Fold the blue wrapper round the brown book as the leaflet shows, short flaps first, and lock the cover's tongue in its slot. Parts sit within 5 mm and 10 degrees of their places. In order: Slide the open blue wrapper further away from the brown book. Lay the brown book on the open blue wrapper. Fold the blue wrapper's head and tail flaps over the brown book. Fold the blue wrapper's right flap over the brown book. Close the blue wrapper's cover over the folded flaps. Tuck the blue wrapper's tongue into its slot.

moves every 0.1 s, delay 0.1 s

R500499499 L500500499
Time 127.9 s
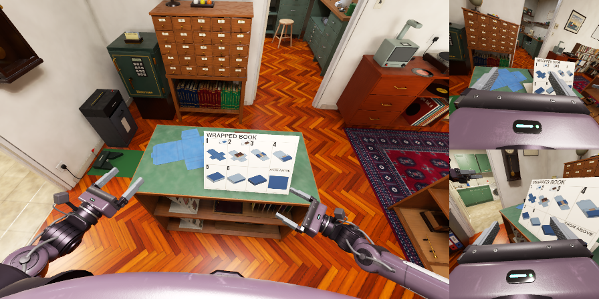C551 R555657316419507559559502581110e624587229 L424626326543507590590483459110e422606194

B500501499
L499499499 B500505497
L499499499 B499510495
B499515492
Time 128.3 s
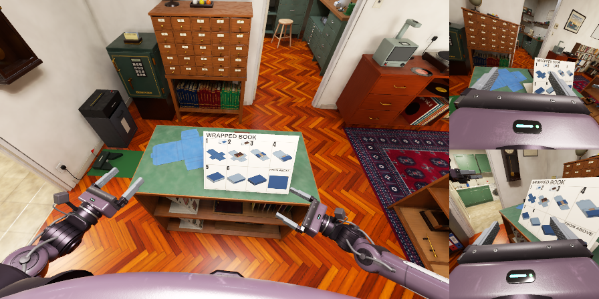C551 R555657316419507558559502581110e624587229 L423626326543507590590483459110e421606194

B499520490
R497499499 B498526487
B498530485
B498534482
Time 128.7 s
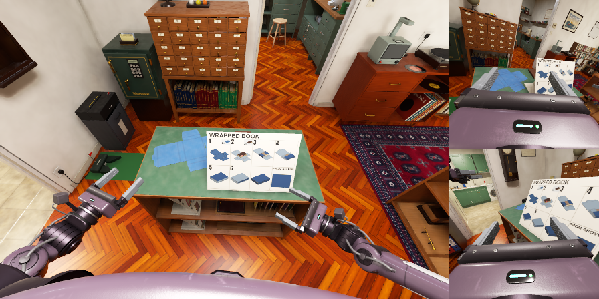C551 R554657316419507558559502581110e625587230 L423626326543507590590483459110e423606193

B498538480
B498542478
B498546476
B498550474
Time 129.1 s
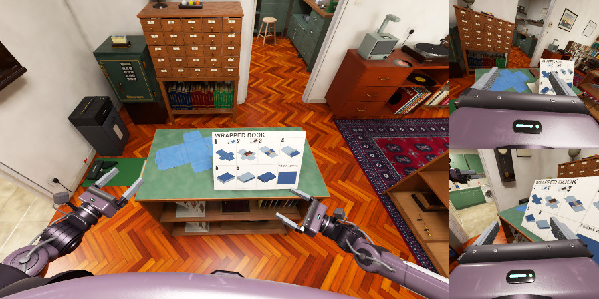C551 R555657317419507558559502581110e626587230 L423626326543507590590483459110e424606193

B498553473
B497556471
B497558469
B497561468
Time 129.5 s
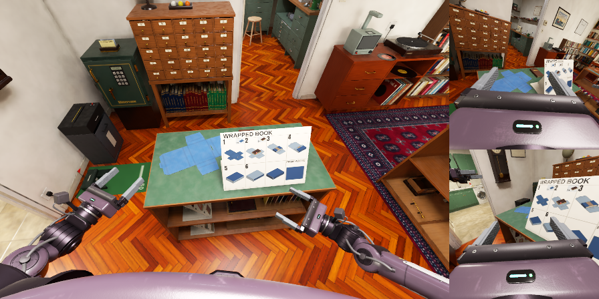C551 R555657316419507558559502581110e627587230 L424626326543507590590483459110e425606193

B498563468
B498564467
B497566466
B497567465
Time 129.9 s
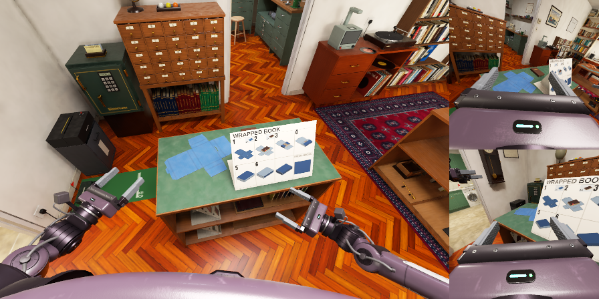C551 R555657317419507559559502581110e628587231 L424626326543507590590483459110e426606193

B497567465
B498567465
B498568464
B497567465
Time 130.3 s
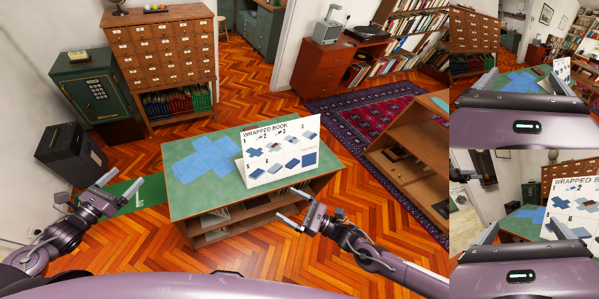C551 R555656317419507559559502581110e628587231 L424626326543507590590483459110e426606193

B497566466
B498564466
B498563467
B497561468
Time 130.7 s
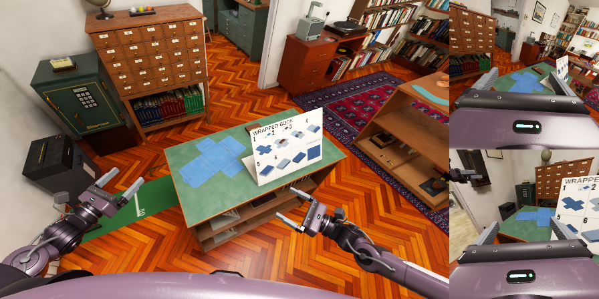C551 R555656317419507559559502581110e628587231 L424626326543507590590483459110e426606193

B497559470
B497556471
B498553472
B498549474
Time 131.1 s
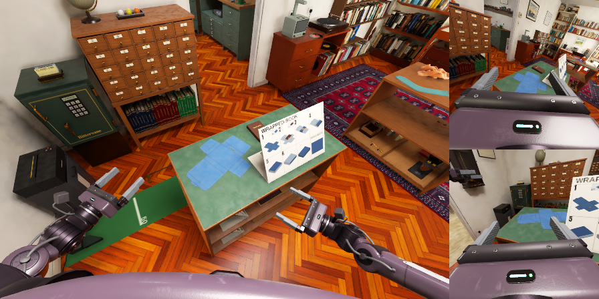C551 R555656317419507559559502581110e628587230 L424626326543507590590483459110e425606193

B498546476
B498542478
B498538480
B498534483
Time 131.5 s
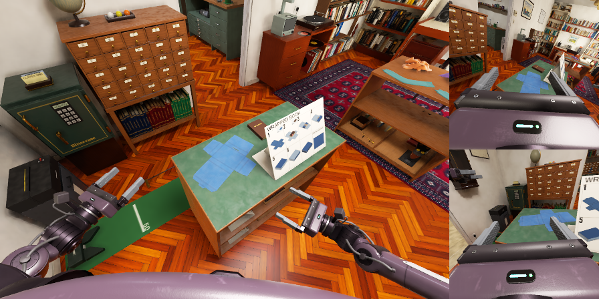C551 R555656317419507559559502581110e627587230 L424626326543507590590483459110e425606193

B498530485
B498525487
B499520489
B499515492
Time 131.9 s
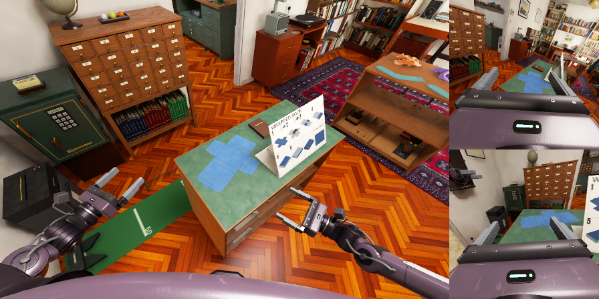C551 R555656317419507559559502581110e625587229 L424626326543507590590483459110e423606194

B499510495
B500505497
B500503498
B500505497
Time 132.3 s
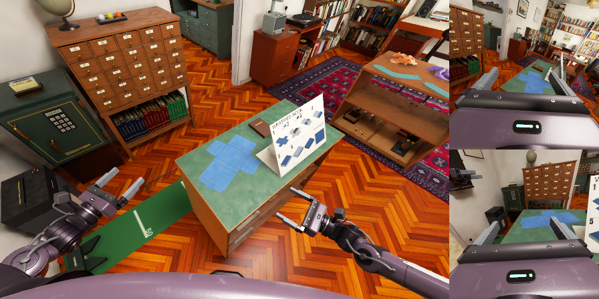C551 R555656316419507559559502581110e625587229 L424626326543507590590483459110e422606194

B501509493
B501514489
B501519485
B502524481
